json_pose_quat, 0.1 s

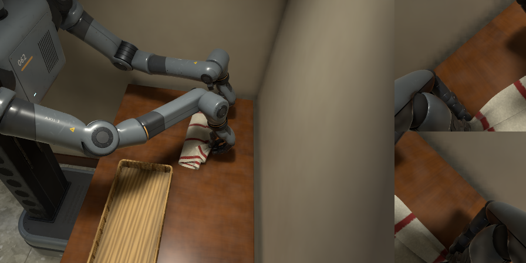R 655 39 52, -36 -5 -93, 93 12 -36, 0, tips 16 36 124, 24 49 124, 6 48 125, -13 47 121. L 650 220 56, -36 0 -93, -93 0 36, 0, tips 16 -37 125, 24 -50 125, 6 -48 125, -13 -48 121. Base. Camera 609 -643 943, -2 64 -77, 99 12 8
{"right": {"position": [0.655, 0.039, 0.052], "rotation": [0.121, -0.650, -0.738, 0.138], "gripper": 0.000, "thumb": [0.016, 0.036, 0.124], "index": [0.024, 0.049, 0.124], "middle": [0.006, 0.048, 0.125], "ring": [-0.013, 0.047, 0.121]}, "left": {"position": [0.650, 0.220, 0.056], "rotation": [0.128, 0.695, -0.696, -0.128], "gripper": 0.000, "thumb": [0.016, -0.037, 0.125], "index": [0.024, -0.050, 0.125], "middle": [0.006, -0.048, 0.125], "ring": [-0.013, -0.048, 0.121]}, "base": [0.000, 0.000, 0.000]}

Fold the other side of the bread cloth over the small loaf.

{"right": {"position": [0.655, 0.039, 0.049], "rotation": [0.123, -0.650, -0.736, 0.144], "thumb": [0.019, 0.059, 0.115], "index": [0.023, 0.036, 0.119], "middle": [0.006, 0.042, 0.122], "ring": [-0.013, 0.048, 0.121]}, "left": {"position": [0.650, 0.220, 0.053], "rotation": [0.130, 0.695, -0.695, -0.132], "thumb": [0.020, -0.064, 0.114], "index": [0.023, -0.036, 0.118], "middle": [0.006, -0.043, 0.122], "ring": [-0.012, -0.048, 0.121]}}
